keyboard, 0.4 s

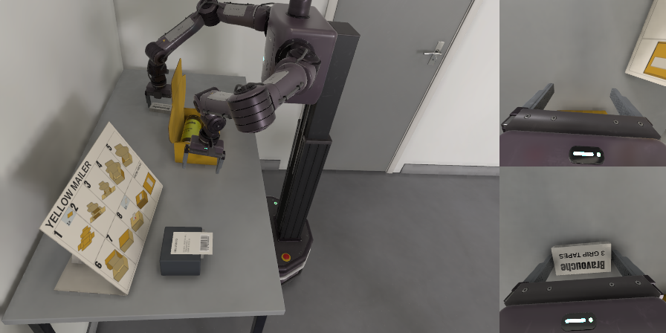R -336 837 1381, 1 99 12, 100 0 -9, 110. L -91 772 886, -17 99 -1, -98 -17 -8, 110. Base. Camera 855, 7 64 76, 99 -11 0

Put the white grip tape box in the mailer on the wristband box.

R> x5
